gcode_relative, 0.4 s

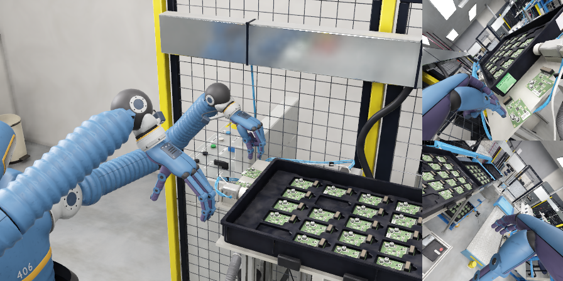R 633 25 253, 0 0 -100, 100 0 0, 116, tips 15 -27 139, 23 111 142, 6 111 142, -11 111 137. L 544 644 63, 28 -4 -96, -95 14 -28, 6, tips 17 -28 144, 15 -62 142, 6 -35 81, -9 -31 70. Camera 1153 -809 885, -42 79 -44, 89 46 -2

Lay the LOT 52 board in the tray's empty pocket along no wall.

T1 G91 G1 X0.0 Y-0.5 Z-0.2
T2 G91 G1 X0.1 Y0.4 Z-17.8 A0.0 B0.0 C0.0 S4.4
